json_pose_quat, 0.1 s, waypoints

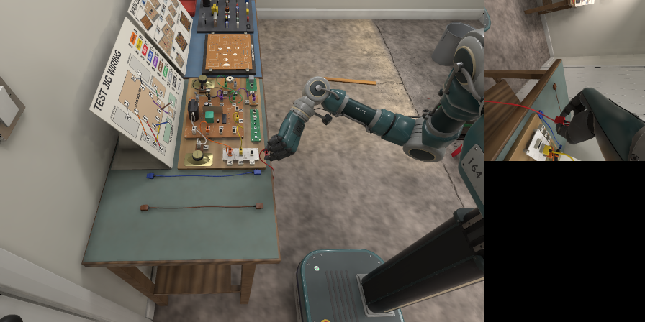R 382 -288 861, 72 3 -69, 0 100 5, 4, tips 15 32 124, 16 58 125, 7 45 63, -10 43 56, -22 42 51. Base. Camera 482 216 1550, -3 -57 -82, -100 2 1
{"arm": {"position": [0.382, -0.288, 0.861], "rotation": [0.390, 0.010, 0.920, 0.022], "gripper": 0.004, "thumb": [0.015, 0.032, 0.124], "index": [0.016, 0.058, 0.125], "middle": [0.007, 0.045, 0.063], "ring": [-0.010, 0.043, 0.056], "little": [-0.022, 0.042, 0.051]}, "base": [0.000, 0.000, 0.000]}

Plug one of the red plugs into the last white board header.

{"arm": {"position": [0.393, -0.287, 0.855], "rotation": [0.378, -0.003, 0.926, -0.001], "gripper": 0.000, "thumb": [0.016, 0.046, 0.120], "index": [0.018, 0.045, 0.121], "middle": [0.007, 0.045, 0.062], "little": [-0.021, 0.041, 0.051]}, "base": [0.000, -0.001, 0.000]}
